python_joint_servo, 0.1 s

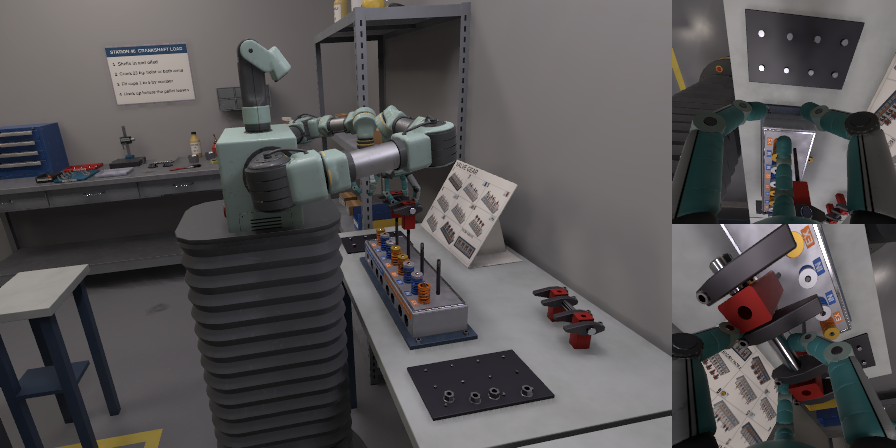R joints 96 -3 -86 95 -129 116 120, 423 114 245, 12 0 -99, -50 87 -6, 59, tips 0 -48 146, 10 7 146, -44 27 146. L joints 91 72 -83 124 -126 119 47, 377 359 224, 0 0 -100, 82 57 0, 41, tips 0 28 146, 25 -14 146, -25 -14 147. Torso joints 454. Base. Camera 34 -1056 625, 15 93 -34, 98 -18 -6
right.servo_j([1.681, -0.054, -1.495, 1.663, -2.257, 2.025, 2.089])
right.gripper.move(0.059)
right.move_thumb(0.000, -0.048, 0.146)
right.move_index(0.010, 0.007, 0.146)
right.move_middle(-0.044, 0.027, 0.146)
left.servo_j([1.594, 1.264, -1.441, 2.170, -2.190, 2.083, 0.816])
left.gripper.move(0.041)
left.move_thumb(0.000, 0.028, 0.146)
left.move_index(0.025, -0.014, 0.146)
left.move_middle(-0.025, -0.014, 0.147)
torso.move(0.454)
base.move(0.000, 0.000, 0.000)

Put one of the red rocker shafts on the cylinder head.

right.servo_j([1.673, -0.053, -1.499, 1.668, -2.263, 2.019, 2.095])
right.gripper.move(0.044)
right.move_thumb(0.000, -0.019, 0.139)
right.move_index(-0.019, -0.010, 0.122)
right.move_middle(-0.010, 0.002, 0.134)
left.servo_j([1.594, 1.265, -1.441, 2.172, -2.190, 2.083, 0.817])
left.move_thumb(0.000, 0.027, 0.146)
left.move_index(0.024, -0.014, 0.146)
